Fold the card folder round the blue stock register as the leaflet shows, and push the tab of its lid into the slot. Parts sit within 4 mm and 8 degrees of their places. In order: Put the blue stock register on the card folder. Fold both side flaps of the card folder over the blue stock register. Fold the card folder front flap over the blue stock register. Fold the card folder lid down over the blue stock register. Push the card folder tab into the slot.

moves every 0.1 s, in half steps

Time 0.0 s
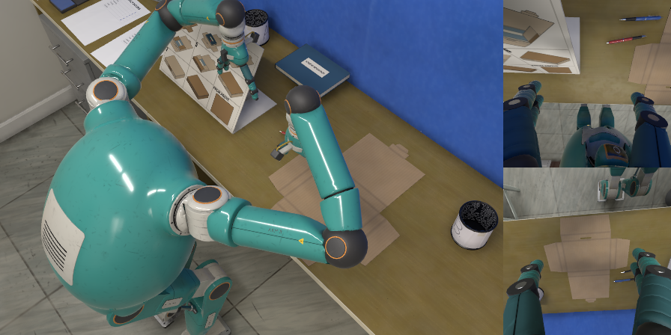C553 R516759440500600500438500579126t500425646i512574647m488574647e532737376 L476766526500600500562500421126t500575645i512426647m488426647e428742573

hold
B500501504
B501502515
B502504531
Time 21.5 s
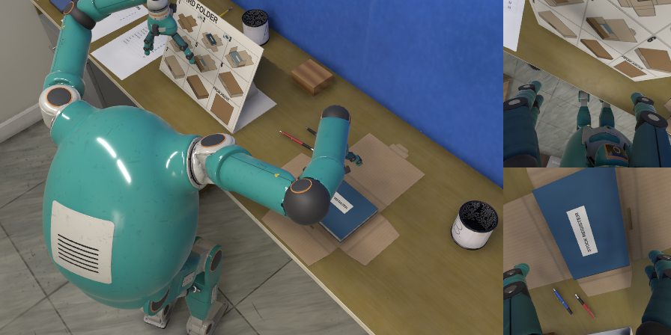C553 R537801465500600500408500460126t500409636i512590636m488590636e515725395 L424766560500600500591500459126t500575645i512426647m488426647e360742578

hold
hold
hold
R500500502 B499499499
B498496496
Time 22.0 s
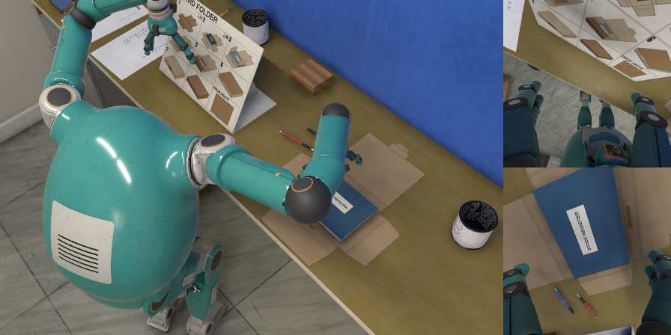C553 R537800465500600500408500461126t500409636i512590636m488590636e515725395 L425766559500600500591500459126t500575645i512426647m488426647e360742578

B496492493
B494487489
B492483485
B490480482
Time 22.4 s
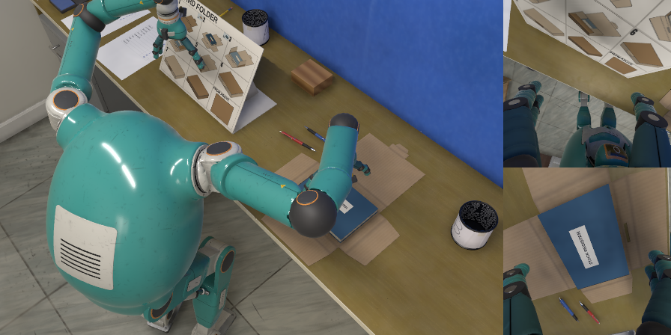C553 R542801454500600500407500464126t500409636i512590636m488590636e517725388 L433766553500600500590500455126t500575645i512426647m488426647e368742575

B488477479
B487474476
B485471473
B484468471
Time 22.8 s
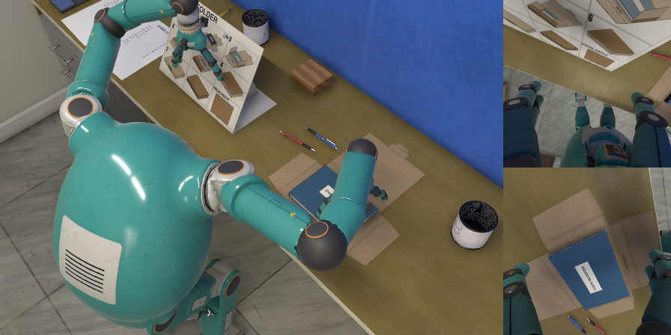C553 R549800436500600500404500470126t500409636i512590636m488590636e520725369 L446766542500600500586500450126t500575645i512426647m488426647e385742567

B483466470
B482465469
B481464467
B481463466
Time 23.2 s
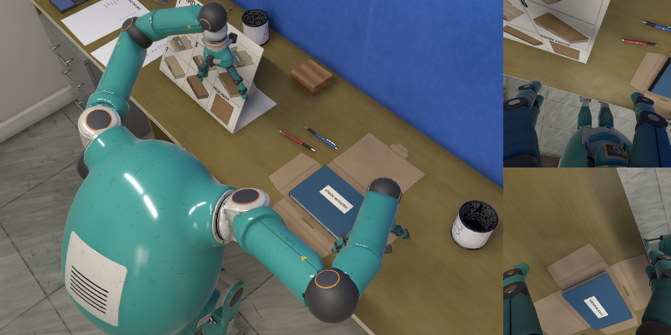C553 R557801409500600500402500480126t500409636i512590636m488590636e522725345 L465766523500600500581500442126t500575645i512426647m488426647e406742554

B481463466
B481463466
B481463466
B481464467
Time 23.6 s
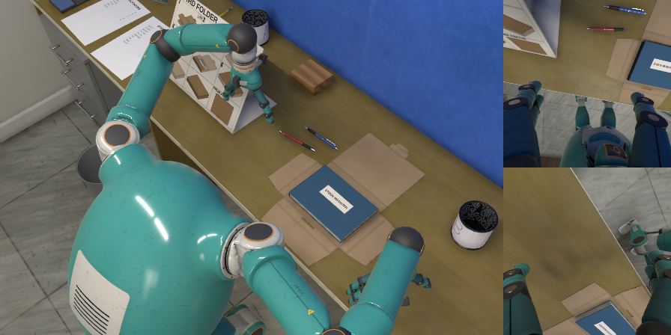C553 R563801374500600500400500491126t500409636i512590636m488590636e521725318 L486766499500600500574500433126t500575645i512426647m488426647e428742539

B482466469
B483468471
B485470473
R500500500 B486473475
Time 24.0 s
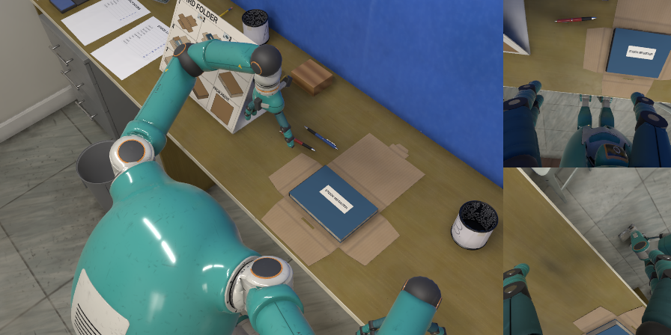C553 R565801348500600500400500500126t500409636i512590636m488590636e518725295 L499766479500600500568500426126t500575645i512426647m488426647e446742523

B488476478
B489479481
B491482484
B493486487
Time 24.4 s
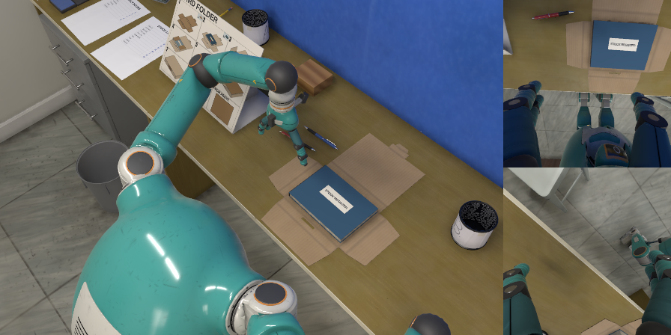C553 R565801331500600500400500506126t500409636i512590636m488590636e515725280 L506766466500600500563500423126t500575645i512426647m488426647e456742512

B496490491
B498494495
hold
hold
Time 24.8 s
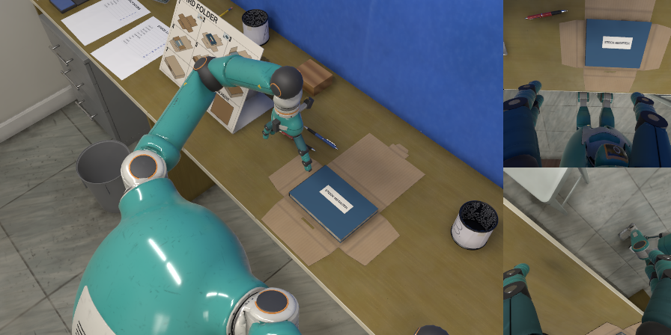C553 R565801327500600500400500507126t500409636i512590636m488590636e514725275 L508766463500600500562500422126t500575645i512426647m488426647e460742508

hold
Rt500501501i500498501m500498501
Rt500505504i500494504m500494504
Rt500511507i500489507m500489507
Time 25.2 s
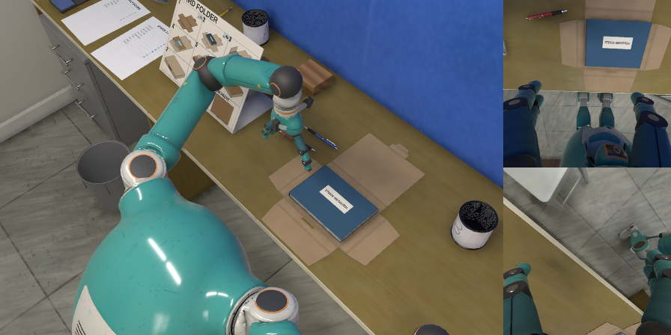C553 R565801327500600500400500507126t500412638i512587638m488587638e514725276 L508766463500600500562500422126t500575645i512426647m488426647e460742509

Rt500514509i500486509m500486509
Ri500489507m500489507
hold
hold
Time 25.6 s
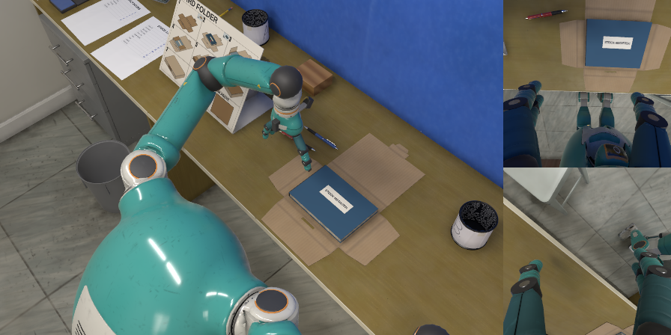C553 R565801327500600500400500507126t500424646i512575646m488575646e514725275 L508766463500600500562500422126t500575645i512426647m488426647e460742509

hold
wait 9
R501500506500502500500t500501500i500499500m500499500 L498502502t500499500i500501500m500501500
R501500514t500504500i500496500m500496500 L499506506t500497500i500503500m500503500e489494505
R502500526502506502500t500505502i500496502m500496502 L498512511498500498500t500495502i500504502m500504502e476492512
